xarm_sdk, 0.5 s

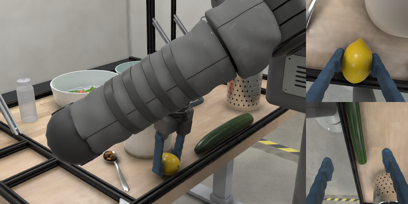R 393 -190 197, -17 0 -99, 99 0 -17, 99. L 372 119 27, 17 0 -98, 0 -100 0, 51. Camera -197 763 549, 64 -67 -38, -73 -69 -1
right.set_servo_cartesian([392.7, -189.6, 196.6, -170.2, 0.1, 90.1])
right.set_gripper_position(679)
left.set_servo_cartesian([371.7, 119.0, 26.6, 179.9, -10.0, 0.1])
left.set_gripper_position(349)

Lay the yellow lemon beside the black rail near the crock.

right.set_servo_cartesian([392.8, -189.6, 196.6, -170.2, 0.2, 90.2])
left.set_servo_cartesian([371.7, 118.9, 26.7, 179.9, -10.0, 0.1])
left.set_gripper_position(507)
